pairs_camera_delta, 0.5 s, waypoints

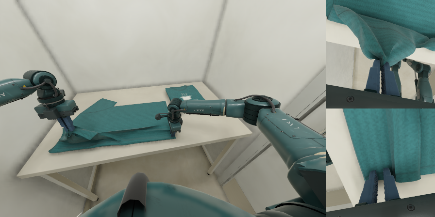R 56 147 645, -1 76 65, -19 -64 74, 12. L -401 84 467, 2 86 51, 98 -11 14, 5. Base. Head -11 41. Camera 550, 0 -76 -65

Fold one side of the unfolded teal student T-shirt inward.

R: position x=+0 y=+1 z=+1 | L: position x=+10 y=+22 z=-38 rotation rx=-4.5 ry=+0.5 rz=-1.1 grip=+2
